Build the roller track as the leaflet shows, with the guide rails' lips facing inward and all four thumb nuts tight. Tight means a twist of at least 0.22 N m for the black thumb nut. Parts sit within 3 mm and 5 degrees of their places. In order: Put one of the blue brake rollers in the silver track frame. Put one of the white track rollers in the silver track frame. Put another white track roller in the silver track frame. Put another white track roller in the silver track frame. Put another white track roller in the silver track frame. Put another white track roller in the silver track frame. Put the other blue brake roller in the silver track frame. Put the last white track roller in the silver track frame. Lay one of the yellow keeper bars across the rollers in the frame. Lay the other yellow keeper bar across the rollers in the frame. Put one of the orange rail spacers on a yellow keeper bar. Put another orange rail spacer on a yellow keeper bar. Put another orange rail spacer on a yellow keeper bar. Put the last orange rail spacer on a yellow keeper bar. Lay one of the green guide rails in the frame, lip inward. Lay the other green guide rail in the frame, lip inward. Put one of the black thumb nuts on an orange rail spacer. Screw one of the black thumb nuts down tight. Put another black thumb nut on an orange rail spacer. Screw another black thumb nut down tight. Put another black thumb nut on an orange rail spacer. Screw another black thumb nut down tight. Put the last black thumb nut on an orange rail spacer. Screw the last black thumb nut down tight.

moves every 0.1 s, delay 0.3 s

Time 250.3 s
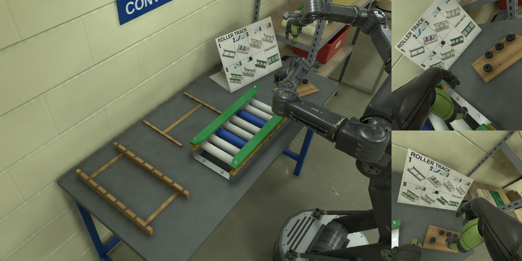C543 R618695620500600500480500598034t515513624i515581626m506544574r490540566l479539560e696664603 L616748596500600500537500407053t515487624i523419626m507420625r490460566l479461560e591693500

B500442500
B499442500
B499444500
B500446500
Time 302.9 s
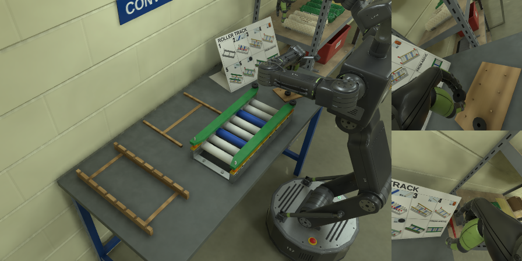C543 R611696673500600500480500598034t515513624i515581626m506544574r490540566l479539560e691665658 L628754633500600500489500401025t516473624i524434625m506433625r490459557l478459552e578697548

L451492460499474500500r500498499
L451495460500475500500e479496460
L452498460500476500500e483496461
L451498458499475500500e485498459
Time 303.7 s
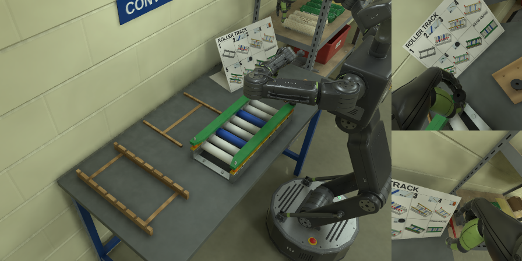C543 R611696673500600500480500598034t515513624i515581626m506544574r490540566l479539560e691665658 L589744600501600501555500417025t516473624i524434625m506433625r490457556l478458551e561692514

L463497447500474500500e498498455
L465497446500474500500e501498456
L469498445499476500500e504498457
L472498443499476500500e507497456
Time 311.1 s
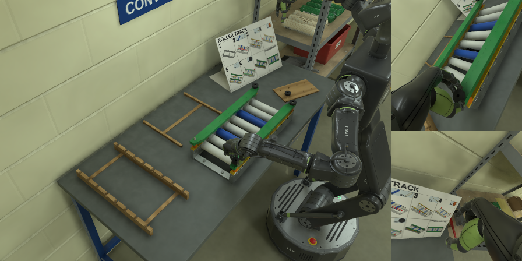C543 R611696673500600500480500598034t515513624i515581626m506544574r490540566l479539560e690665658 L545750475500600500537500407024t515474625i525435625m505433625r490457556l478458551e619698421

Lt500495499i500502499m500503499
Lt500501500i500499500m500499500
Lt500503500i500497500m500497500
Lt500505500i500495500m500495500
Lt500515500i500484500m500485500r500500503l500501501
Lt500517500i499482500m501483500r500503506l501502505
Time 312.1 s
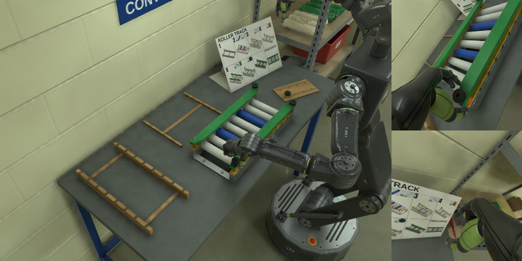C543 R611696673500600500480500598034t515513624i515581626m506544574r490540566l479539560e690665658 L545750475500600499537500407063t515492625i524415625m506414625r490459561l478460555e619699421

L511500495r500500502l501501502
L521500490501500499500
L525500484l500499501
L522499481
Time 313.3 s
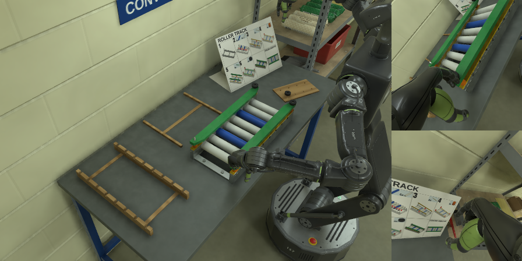C543 R611695672500600500480500598034t515513624i515581626m506544574r490540566l479539560e690665658 L546751460501600501536501407060t515493625i524419625m506417624r490460566l479461559e624701420

L519499524i502489500
L536499520i502490499m500499500
L537499506i505498500
L527499492i502502500e524506497
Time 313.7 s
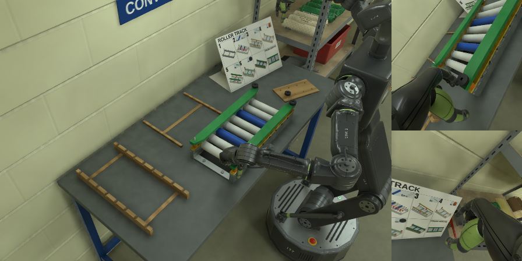C543 R610696673500600500480500598034t515513624i515581626m506544574r490540566l479539560e691665658 L543751468500600501537501407066t515493625i520410626m506414625r490460566l479461560e621699420

L513500482i501504500m501507499
L500501478i499504500m500508499
L481500479i499503500m499508499
L467499483m498506500
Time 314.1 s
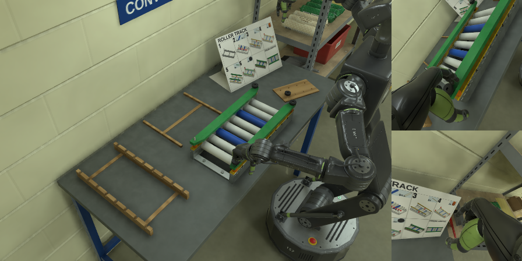C543 R612696673500600500480500598034t515513624i515581626m506544574r490540566l479539560e691665658 L555751468500600500537500407068t515493625i524411625m507409625r490460566l479461560e631701419

L465500495m498500501
L474501508m499498501
L488501518i500493500m499497500
L500500523i501490500m500497500
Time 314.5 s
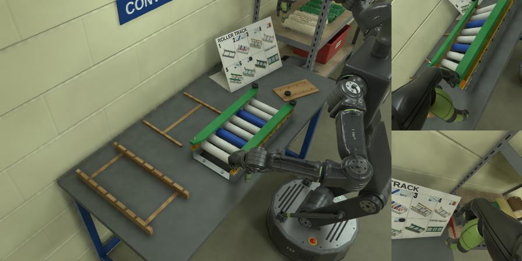C543 R611695672500600500480500598034t515513624i515581626m506544574r490540566l479539560e690665658 L546751461500600501536501407059t515493625i524420625m507418625r490460566l479461560e624700420

L519499524i502488500m500497500e509501498
L536499521i503488500e522504496
L539499508i505498500e528503495
L528499493i502502500e523504497
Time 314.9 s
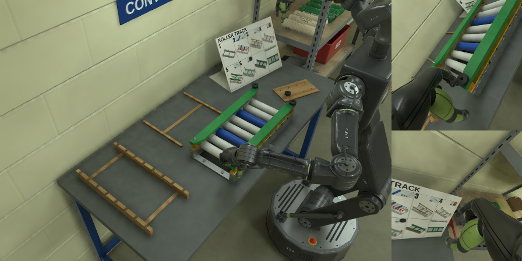C543 R610696673500600500480500598034t515513624i515581626m506544574r490540566l479539560e691665658 L545752469500600501537500407067t515493625i521408625m506414625r490460566l479461560e621699420

L513500481i500505501m501507500
L499501477m500508500
L481501478i499503500m499507500
L467500483
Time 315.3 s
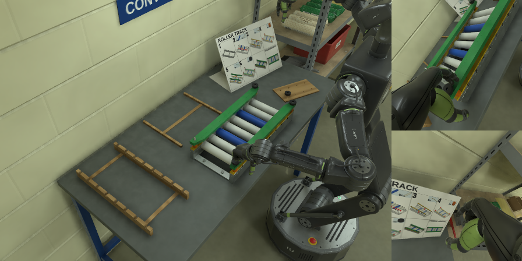C543 R612696673500600500480500598034t515513624i515581626m506544574r490540566l479539560e691665658 L555751466500600500536500407066t515493625i524411626m507412625r490460566l479461560e631701419

L466500496
L475500510i500499500m499497500
L488499519i500494500m500497500
L501499524i501491500
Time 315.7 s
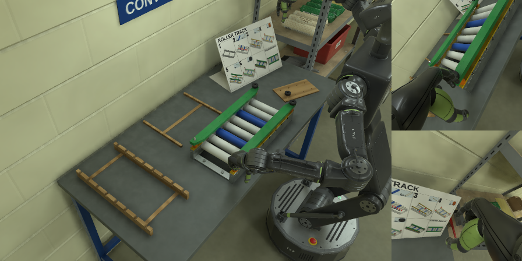C543 R611696672500600500480500598034t515513624i515581626m506544574r490540566l479539560e690665658 L545752461501600501536501407060t515493625i523420625m506417625r490460566l479461560e624700420

L520499524i502489500e509501498
L536499520i503489500m500499500e523505496
L539499507i505498500
L529499492i502502500
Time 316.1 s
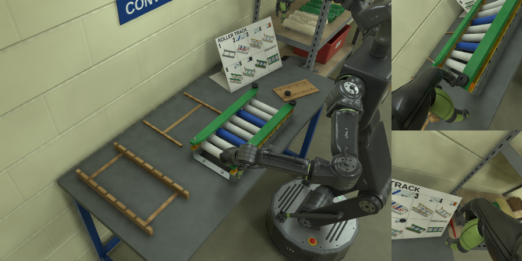C543 R610696673500600500480500598034t515513624i515581626m506544574r490540566l479539560e691665658 L543752468500600501538501407066t515493625i520410625m506414625r490460566l479461560e621699420

L517498480i500504500m501507499
L509496476500498500500i499504500m500508499
L500491488500483499500i499503500m500503500
L493486503500465499500m500500501
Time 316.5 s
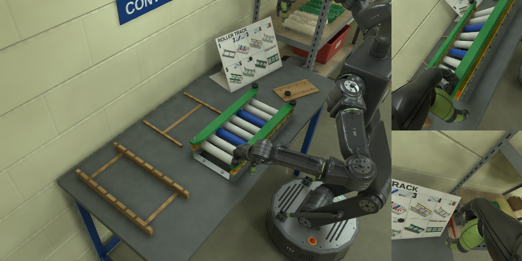C543 R612696673500600500480500598034t515513624i515581626m506544574r490540566l479539560e691665658 L556751467500600500537500407067t515493625i524411625m507412625r490460566l479461560e632701419

L491487511499459500500e510464495
L493492512499463501500m500499500e502458496
L494497511500467500500e495473498
Re501500500 L492499510501467500500e490493500
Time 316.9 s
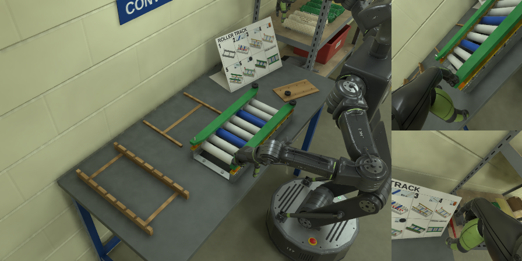C543 R611696673500600500480500598034t515513624i515581626m506544574r490540566l479539560e690665658 L554747465501600500571499430064t515493625i523413625m507414626r490460566l479461560e638693418

Re500500500 L491500510501466501500e485504501
Re500500500 L492500509500466501500e480510502
L491499511500462500500e468512504
L490498512500456500500e452508509
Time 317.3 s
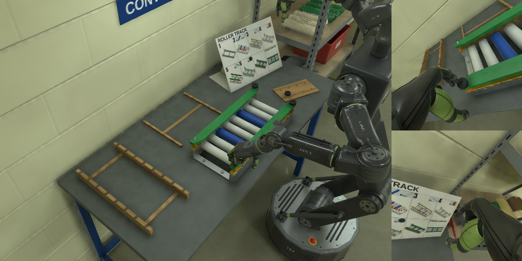C543 R611696673500600500480500598034t515513624i515581626m506544574r490540566l479539560e690665658 L550747470501600501598499478064t515493625i523414625m507414625r490460566l479461560e634687418

L490500511499452501500e441504515
L493504508499450500500e437499521
L496506505499458500500e448498521
L499510501499478500500e472498513
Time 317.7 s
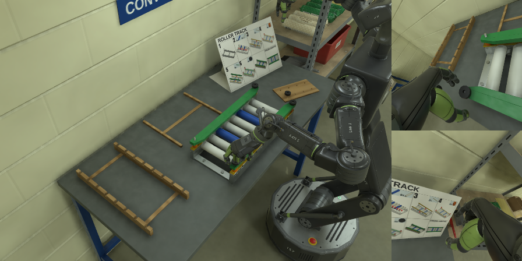C543 R611696673500600500480500598034t515513624i515581626m506544574r490540566l479539560e690665658 L546747474500600501594499533064t515493625i523414625m507414625r490460566l479461560e616691421

L502509499
L504504498500499500500
hold
hold
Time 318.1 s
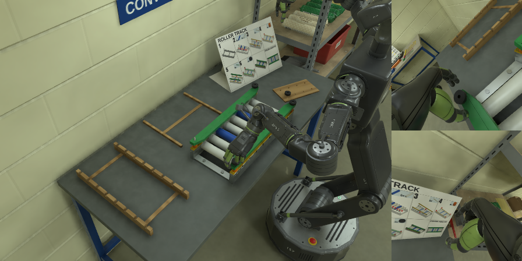C543 R611696673500600500480500598034t515513624i515581626m506544574r490540566l479539560e691665658 L544751475500600500575500566064t515493625i523414625m507414625r490460566l479461560e602690426

L500499501
hold
hold
L501499501
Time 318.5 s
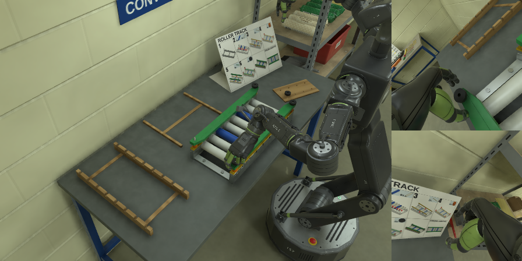C543 R611696673500600500480500598034t515513624i515581626m506544574r490540566l479539560e691665658 L544752475499600500575500566064t515493625i523414625m507414625r490460566l479461560e602690426

hold
hold
L501499500
hold
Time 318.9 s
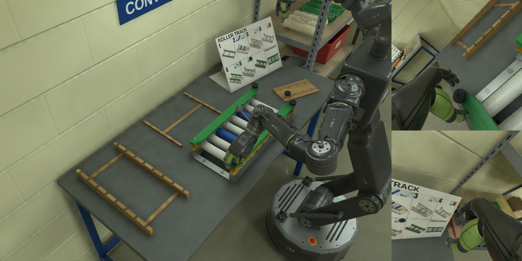C543 R611696673500600500480500598034t515513624i515581626m506544574r490540566l479539560e691665658 L544752475499600500575500566064t515493625i523414625m507414625r490460566l479461560e602690426

Lt500497499i500505500m500505500
Lt500497500
Lt500496500i500506500m500505500
Lt500495500i500505500m500505500
Li500505500m500505500
Lt500496500i500505500m500505500
Lt500496500i500505500m500505500
